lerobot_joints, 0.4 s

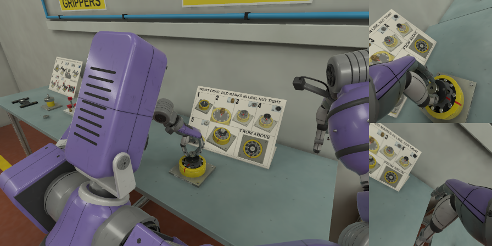R joints 155 61 -76 87 -93 99 -154, 526 -339 1170, 0 0 -100, 100 0 0, 96, tips 15 -12 123, 21 106 124, 4 106 125, -13 107 122. L joints 134 45 -88 113 80 -65 35, 528 63 955, -1 1 -100, -80 60 1, 27, tips 16 -26 124, 24 -69 125, 6 -68 124, -10 -42 56. Torso joints 306. Base. Camera -48 -334 1463, 71 53 -47, 59 -81 -2
{"right_j1.pos": 155.3, "right_j2.pos": 61.0, "right_j3.pos": -75.7, "right_j4.pos": 87.3, "right_j5.pos": -93.3, "right_j6.pos": 99.0, "right_j7.pos": -154.3, "right_grip.pos": 100, "right_thumb_x.pos": 15.0, "right_thumb_y.pos": -12.0, "right_thumb_z.pos": 123.1, "right_index_x.pos": 21.1, "right_index_y.pos": 105.7, "right_index_z.pos": 124.2, "right_middle_x.pos": 4.0, "right_middle_y.pos": 106.3, "right_middle_z.pos": 125.3, "right_ring_x.pos": -12.5, "right_ring_y.pos": 106.7, "right_ring_z.pos": 121.6, "left_j1.pos": 134.4, "left_j2.pos": 44.9, "left_j3.pos": -87.6, "left_j4.pos": 112.8, "left_j5.pos": 80.1, "left_j6.pos": -65.2, "left_j7.pos": 35.3, "left_grip.pos": 28, "left_thumb_x.pos": 15.8, "left_thumb_y.pos": -26.4, "left_thumb_z.pos": 124.2, "left_index_x.pos": 24.0, "left_index_y.pos": -68.5, "left_index_z.pos": 125.1, "left_middle_x.pos": 6.4, "left_middle_y.pos": -68.0, "left_middle_z.pos": 124.4, "left_ring_x.pos": -10.2, "left_ring_y.pos": -42.0, "left_ring_z.pos": 56.3, "t1.pos": 305.7, "forward.pos": 0.0, "left.pos": 0.0, "turn_left.pos": 0.0}

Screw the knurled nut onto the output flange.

{"right_j1.pos": 155.1, "right_j2.pos": 61.2, "right_j3.pos": -75.7, "right_j4.pos": 87.5, "right_j5.pos": -93.3, "right_j6.pos": 98.8, "right_j7.pos": -154.3, "right_grip.pos": 100, "right_thumb_x.pos": 14.9, "right_thumb_y.pos": -12.0, "right_thumb_z.pos": 123.1, "right_index_x.pos": 21.1, "right_index_y.pos": 105.6, "right_index_z.pos": 124.3, "right_middle_x.pos": 3.9, "right_middle_y.pos": 106.3, "right_middle_z.pos": 125.3, "right_ring_x.pos": -12.6, "right_ring_y.pos": 106.7, "right_ring_z.pos": 121.6, "left_j1.pos": 137.7, "left_j2.pos": 31.2, "left_j3.pos": -90.8, "left_j4.pos": 113.7, "left_j5.pos": 66.8, "left_j6.pos": -95.6, "left_j7.pos": 95.7, "left_grip.pos": 27, "left_thumb_x.pos": 16.0, "left_thumb_y.pos": -26.7, "left_thumb_z.pos": 124.2, "left_index_x.pos": 24.0, "left_index_y.pos": -67.0, "left_index_z.pos": 124.6, "left_middle_x.pos": 6.4, "left_middle_y.pos": -67.5, "left_middle_z.pos": 124.2, "left_ring_x.pos": -10.2, "left_ring_y.pos": -42.1, "left_ring_z.pos": 56.5, "t1.pos": 306.6, "forward.pos": -0.1, "left.pos": 0.2, "turn_left.pos": 0.0}
